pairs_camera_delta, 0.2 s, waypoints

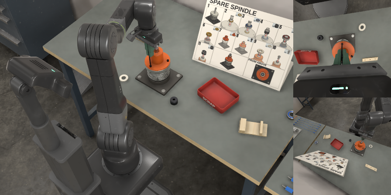R 14 -186 1616, 8 62 78, -73 -49 47, 4. Base. Camera 1349, -9 -62 -78

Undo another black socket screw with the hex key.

position x=+2 y=+1 z=-2 rotation rx=+2.5 ry=+18.5 rz=+23.5 grip=-4 | base forward=+0 left=+0 turn_left=+0.0
